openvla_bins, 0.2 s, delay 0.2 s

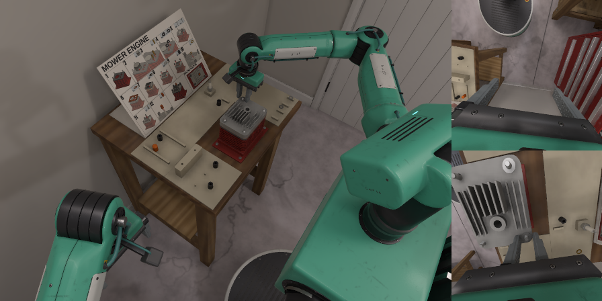R 63 -194 1131, -4 56 83, -82 -49 29, 24. L -200 209 622, -4 55 83, -57 67 -47, 110. Base. Camera 971, 4 -55 -83

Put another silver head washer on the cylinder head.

129 124 122 128 128 128 56 128 128 128 128 128 128 255 128 128 128
